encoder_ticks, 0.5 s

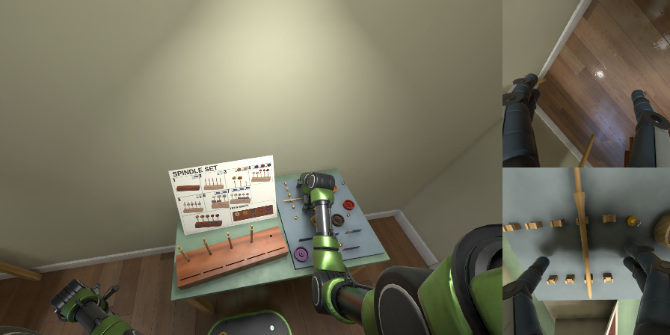R joints 15 9 93 12 -61 163, 589 -331 848, 5 0 -100, -100 -1 -5, 107, tips 0 -63 146, 12 61 147, -12 61 147. L joints 54 3 75 -6 -92 -14, 322 558 681, 30 29 -91, -71 -57 -42, 126, tips 0 75 145, 12 -74 147, -12 -74 147. Torso joints 654. Base. Head -9 49. Camera 110 -11 1657, 65 -10 -75, -15 -99 0
2215,2152,3110,2183,1354,3902,107,0,-63,146,12,61,147,-12,61,147,2667,2083,2897,1984,1000,1891,126,0,75,145,12,-74,147,-12,-74,147,654,0,0,2048,1949,2602

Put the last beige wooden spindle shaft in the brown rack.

2214,2153,3108,2182,1354,3903,67,0,-41,146,12,40,147,-12,40,147,2667,2083,2897,1984,1000,1891,126,0,75,145,12,-74,147,-12,-74,147,654,0,0,2048,1949,2602
